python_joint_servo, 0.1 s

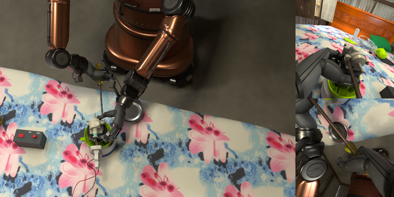R joints 10 85 10 40 16 76 58, 563 -9 174, -36 93 -4, 2 -4 -100, 0, tips 29 46 96, 17 34 55, 5 33 55, -7 29 51. L joints 10 103 35 34 -31 -20 44, 773 -6 138, 55 -76 -34, -81 -59 -1, 56, tips 12 -3 105, 18 -72 106, 3 -72 105, -11 -75 102. Torso joints 8. Camera 1172 264 1273, -44 -11 -89, -25 97 1
right.servo_j([0.167, 1.481, 0.172, 0.699, 0.277, 1.335, 1.021])
right.gripper.move(0.000)
right.move_thumb(0.029, 0.046, 0.096)
right.move_index(0.017, 0.034, 0.055)
right.move_middle(0.005, 0.033, 0.055)
right.move_ring(-0.007, 0.029, 0.051)
left.servo_j([0.174, 1.804, 0.608, 0.586, -0.541, -0.348, 0.775])
left.gripper.move(0.056)
left.move_thumb(0.012, -0.003, 0.105)
left.move_index(0.018, -0.072, 0.106)
left.move_middle(0.003, -0.072, 0.105)
left.move_ring(-0.011, -0.075, 0.102)
torso.move(0.008)

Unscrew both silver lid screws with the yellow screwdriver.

right.servo_j([0.167, 1.483, 0.173, 0.697, 0.278, 1.334, 1.022])
right.move_thumb(0.029, 0.048, 0.096)
right.move_index(0.018, 0.036, 0.050)
right.move_middle(0.006, 0.035, 0.049)
right.move_ring(-0.008, 0.033, 0.048)
left.servo_j([0.174, 1.805, 0.609, 0.585, -0.541, -0.347, 0.777])
left.gripper.move(0.041)
left.move_thumb(0.014, -0.036, 0.100)
left.move_index(0.017, -0.051, 0.103)
left.move_middle(0.004, -0.061, 0.103)
left.move_ring(-0.011, -0.071, 0.102)
